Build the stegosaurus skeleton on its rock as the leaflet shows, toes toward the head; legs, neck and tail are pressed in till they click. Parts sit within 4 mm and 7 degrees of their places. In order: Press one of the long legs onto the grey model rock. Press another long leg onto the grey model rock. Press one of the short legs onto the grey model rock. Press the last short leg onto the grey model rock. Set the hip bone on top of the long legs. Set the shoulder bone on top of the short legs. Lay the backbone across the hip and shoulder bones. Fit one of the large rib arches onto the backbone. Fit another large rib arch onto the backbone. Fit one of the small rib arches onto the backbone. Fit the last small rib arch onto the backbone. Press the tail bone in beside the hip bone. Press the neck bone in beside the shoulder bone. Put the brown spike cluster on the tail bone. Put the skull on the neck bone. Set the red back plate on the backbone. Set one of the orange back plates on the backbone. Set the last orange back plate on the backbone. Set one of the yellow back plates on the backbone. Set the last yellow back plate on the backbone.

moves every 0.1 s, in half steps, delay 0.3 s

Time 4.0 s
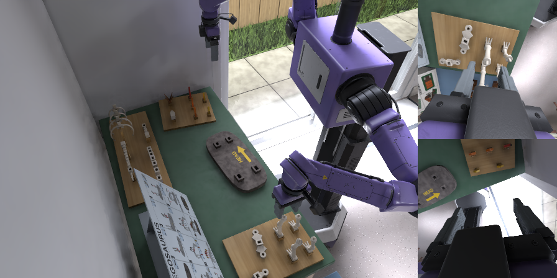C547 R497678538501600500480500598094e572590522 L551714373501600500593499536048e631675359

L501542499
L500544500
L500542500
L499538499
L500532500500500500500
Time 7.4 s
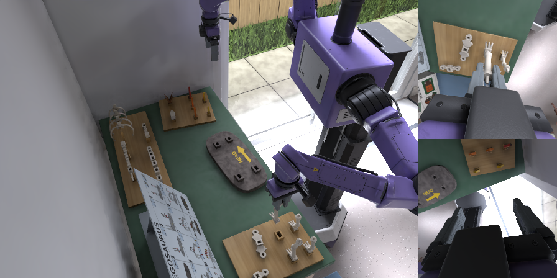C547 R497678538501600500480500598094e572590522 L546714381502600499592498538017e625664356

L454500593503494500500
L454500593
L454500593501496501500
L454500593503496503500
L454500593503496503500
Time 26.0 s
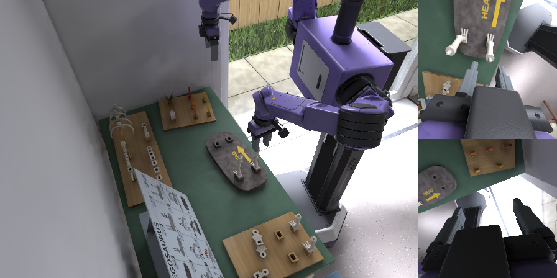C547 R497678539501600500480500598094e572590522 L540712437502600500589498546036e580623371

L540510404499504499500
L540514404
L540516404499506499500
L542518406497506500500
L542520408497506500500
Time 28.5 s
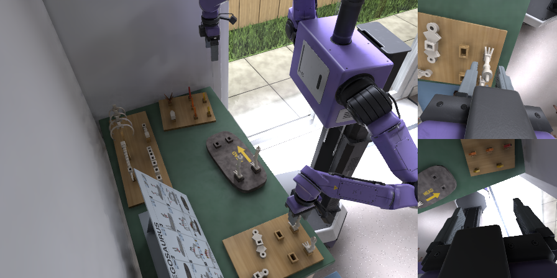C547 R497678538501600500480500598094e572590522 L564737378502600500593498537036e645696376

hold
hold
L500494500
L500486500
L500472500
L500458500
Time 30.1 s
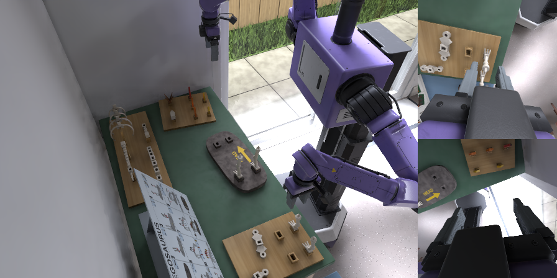C547 R497678538501600500480500598094e572590522 L560719388502600500593498537036e637681363

L464478592e391328470
L465478593
L463478596
L461480597
L460484599501496501500
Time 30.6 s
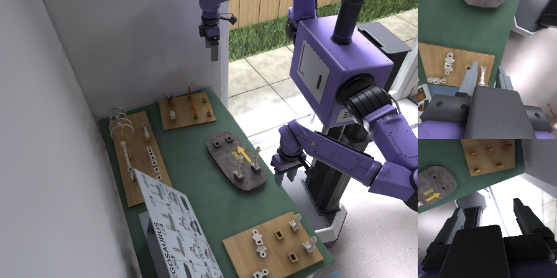C547 R497678538501600500480500598094e572590522 L554715404502600499593498537036e622659355

L460488599501494501500
L460492599504492501500
L460494599504490501500
L463500593504488501500
L464506583501488501500e418470564
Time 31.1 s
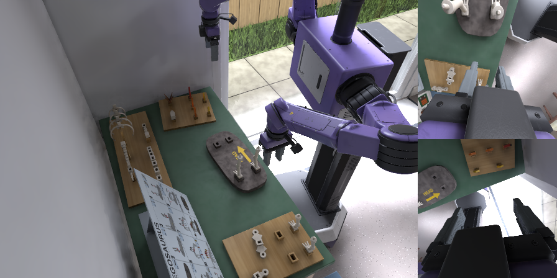C547 R497678538501600500480500598094e572590522 L545711425503600498592498539036e592625364

L471516565
L478526547501494501500
L487536527
L493542513
L497544506
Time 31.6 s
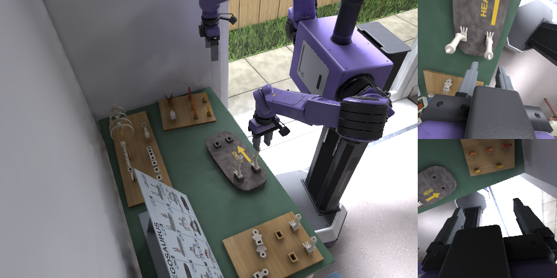C547 R497678539501600500480500598094e572590522 L540713440503600499589498545036e578619376

L499542501
L500538500501500501500
L500532500
L500524500
L500516500
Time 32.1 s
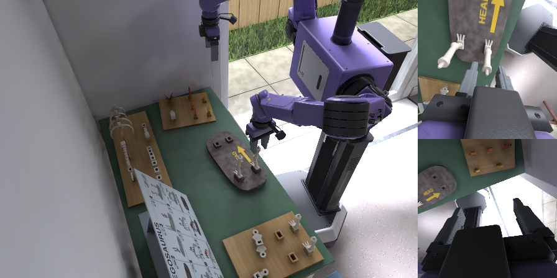C547 R497678538501600500480500598094e572590522 L538721443502600499589498546036e571621380

L500510500
hold
hold
hold
L500500500500500500464
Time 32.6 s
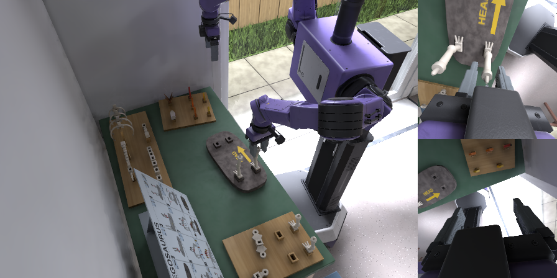C547 R497678539501600500480500598094e572590522 L538725443502600500589498546036e568623380

hold
hold
hold
hold
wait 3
L500496500e500504494
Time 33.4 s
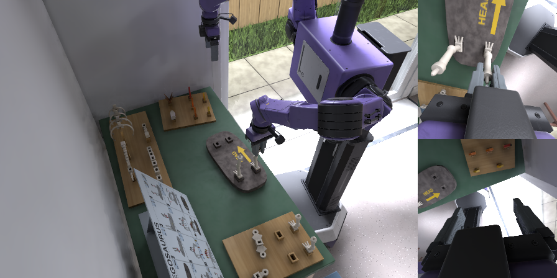C547 R497678539501600500480500598094e572590522 L538725443502600500589498546017e568623380

L500494500
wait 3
L500496500
L500494500
L500488500
L500484500
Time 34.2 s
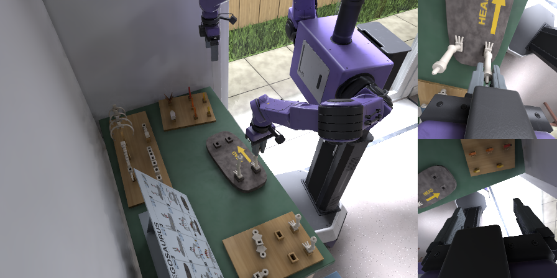C547 R497678538501600500480500598094e572590522 L538725443502600500589498546017e568623379

L500484500
L500488500
hold
hold
L500498500
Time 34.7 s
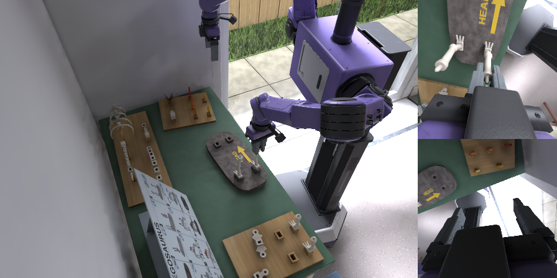C547 R497678539501600500480500598094e572590522 L538722443502600500589499546017e570622379

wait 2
L500502500
L500506500
L500510500
L501512501
L501512501
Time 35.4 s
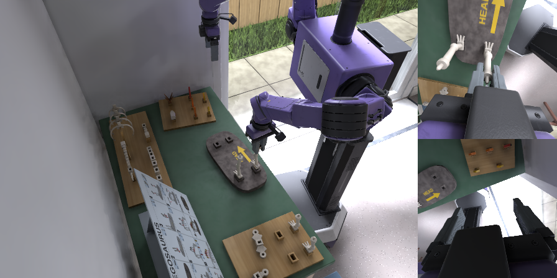C547 R497678539501600500480500598094e572590522 L538722443502600500589498546017e570622379

L500514500
L500512500
L500512500
L500510500
L500508500
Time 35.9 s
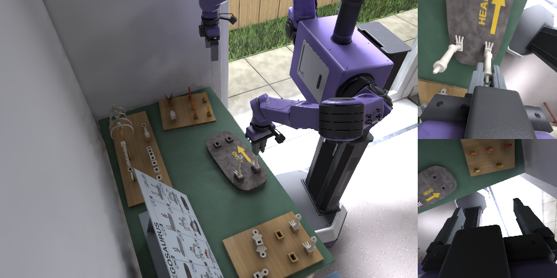C547 R497678539501600500480500598094e572590522 L538724443502600500589498546017e569622380

L500508500
L500508500
L500510500
L500512500
hold
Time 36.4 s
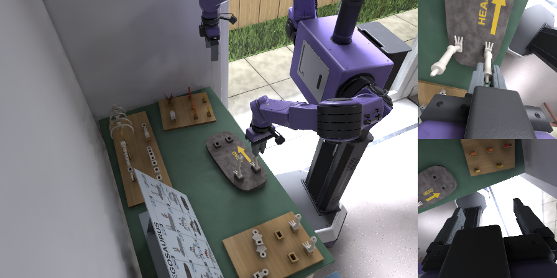C547 R497678538501600500480500598094e572590522 L538726443502600500589498546017e568623380

hold
hold
L500508500
L500504500
L500500500
L500496500
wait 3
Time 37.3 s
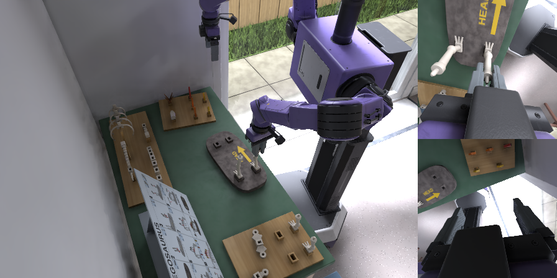C547 R497678538501600500480500598094e572590522 L538726443502600500589499546017e568623380

L500496500500500500515
hold
L500498500500500500517
hold
L501504501e499508496
hold
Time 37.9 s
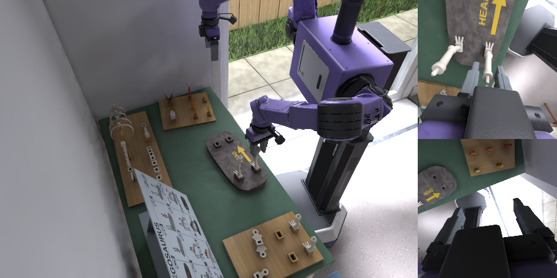C547 R497678539501600500480500598094e572590522 L538725443501600500589499546036e568623380

hold
hold
L500494500
L500486500
L500472500
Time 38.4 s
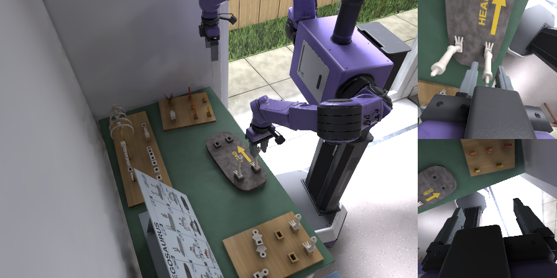C547 R497678538501600500480500598094e572590522 L538725443502600500589499546036e568624380

L500458500
L503446497
L504442490
L510448476
L516460456e560500458
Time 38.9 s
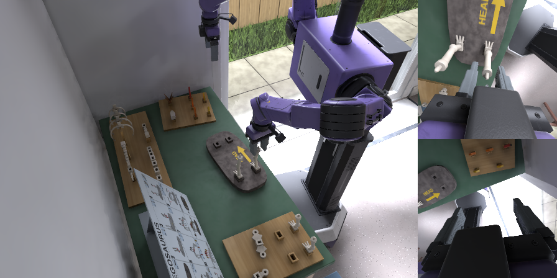C547 R497678538501600500480500598094e572590522 L538722443501600500589499546036e570622379

L525476434
L532488418
L536498408e597544430
L540504404499502499500
L540510404499504499500
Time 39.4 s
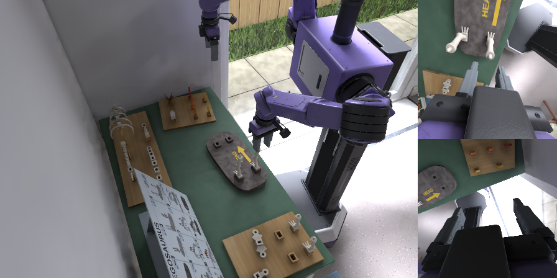C547 R497678539501600500480500598094e572590522 L540712437501600500589499546036e580620373

L542514406
L542516406499506499500e621622449
L540518407499506499500e625666458
L540520407499508499500
L540522404
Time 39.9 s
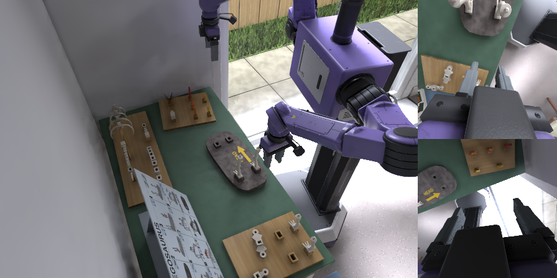C547 R497678539501600500480500598094e572590522 L548713418501600501589498545036e602631359

L540524404497506500500
L540524404497506500500
L542524406496506499500
L540524407496506499500
L536528417
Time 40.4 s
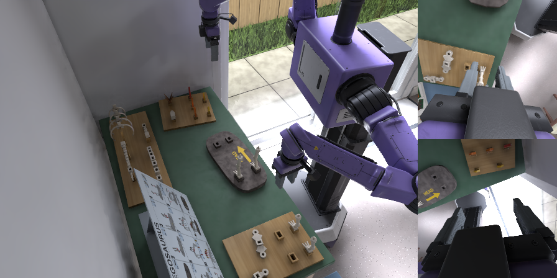C547 R497678538501600500480500598094e572590522 L555716399501600502591498541036e627668357

L530532431497504497500
L520538452
L513544470e518536530
L506548486
L503548494
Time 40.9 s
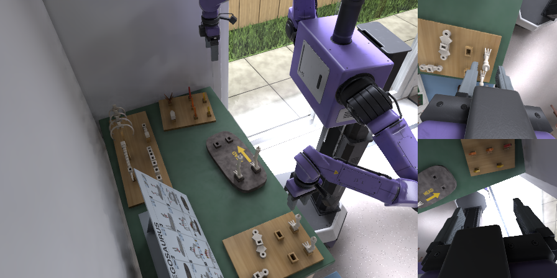C547 R497678538501600500480500598094e572590522 L563722381501600501593498537036e643687368

L501546499
L501544499
L501538499e504528521
L500532500
L500524500
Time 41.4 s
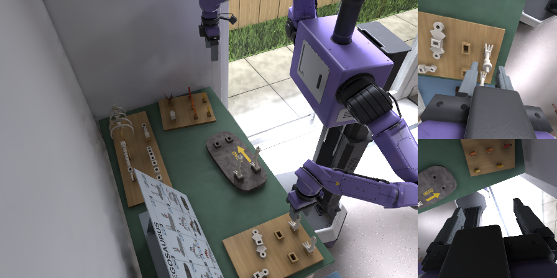C547 R497678538501600500480500598094e572590522 L564730378502600500593498536036e645692372

L500516500
L500510500
hold
hold
hold
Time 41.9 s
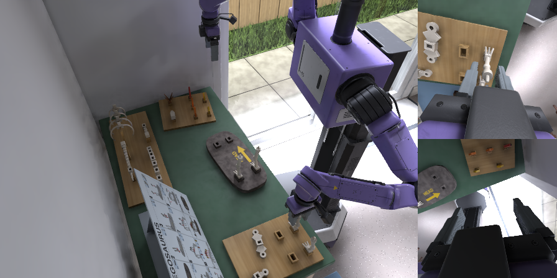C547 R497678538501600500480500598094e572590522 L564737378502600500593498537036e646696375

L500500500500500500464
hold
hold
hold
hold
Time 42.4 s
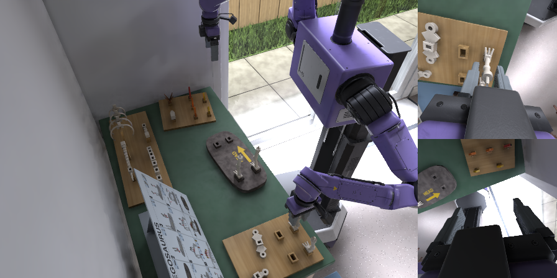C547 R497678538501600500480500598094e572590522 L564737378502600500593498537018e646696376

hold
L500496500
L500492500
L500484500
L500478500
L500468500
L499458501e496478482
L499448504
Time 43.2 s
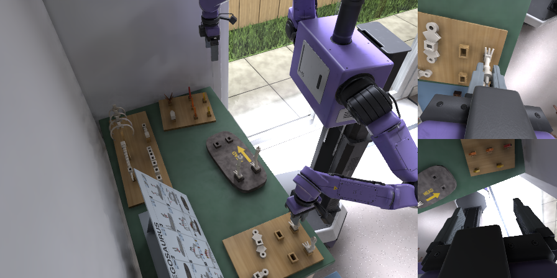C547 R497678538501600500480500598094e572590522 L564736378502600500593498537017e645695375

L496442510
L489444520500498500500
L480448534
L470458552500496500500e452448452
L460466568
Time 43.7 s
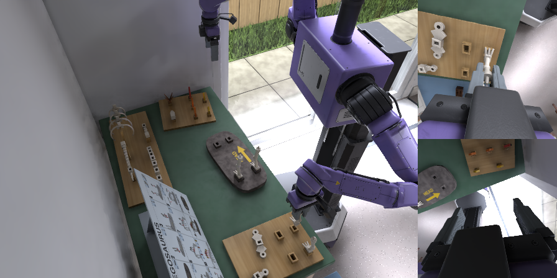C547 R497678538501600500480500598094e572590522 L564727379502600500593498537017e644688370

L454474579500496500500
L451476585501496501500
L451478585501494501500
L450478586501494501500e387320468
L448476584501494501500
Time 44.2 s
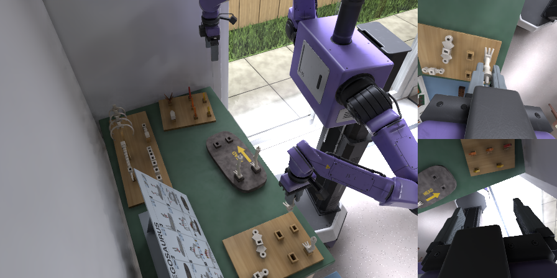C547 R497678538501600500480500598094e572590522 L558720389502600499592498539017e634678361

L447476589503494500500
L446476590504494501500
L446476590
L446478590503496503500
L447480592501496501500
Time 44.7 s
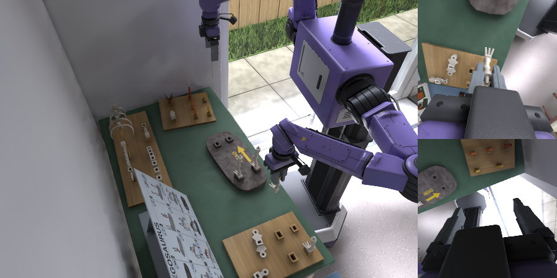C547 R497678538501600500480500598094e572590522 L547714407503600499590498543017e606638357

L447482592501496501500
L447486592
L447488592
L448494593
L450498592e419484569
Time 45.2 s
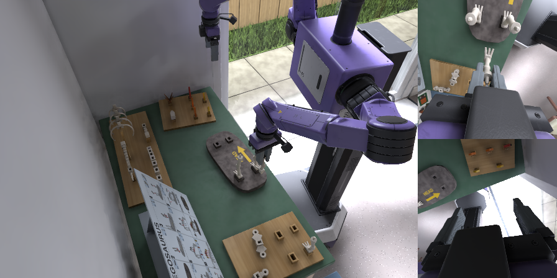C547 R497678538501600500480500598094e572590522 L537710425502600499589498546017e585621370

L448502593
L446508590
L443514587
L440520582e432518570
L439526580
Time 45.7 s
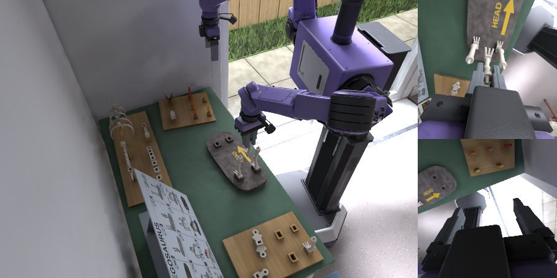C547 R497678539501600500480500598094e572590522 L528710442503600499589498546017e571617382

L436530577
L434532576
L434534576
L437534576e450544572
L442534572
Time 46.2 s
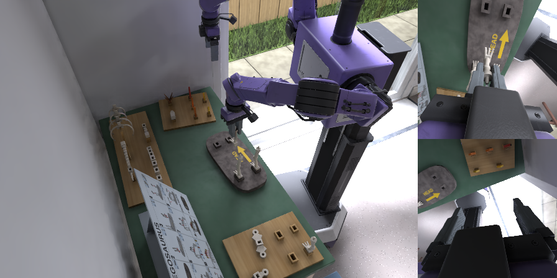C547 R497678539501600500480500598094e572590522 L516714458503600499589498546017e557620397

L449534562
L459536546
L470538529
L482538515
L489534506501498501500
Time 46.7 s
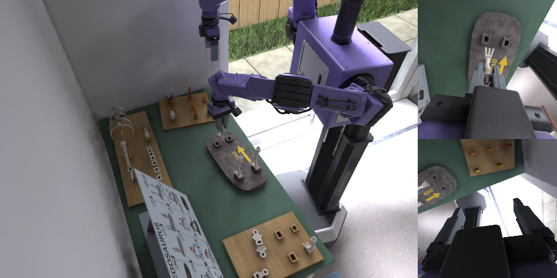C547 R497678539501600500480500598094e572590522 L504721473503600499589498546017e547628412

L496526501
L499518499
L500510500
hold
L500502500
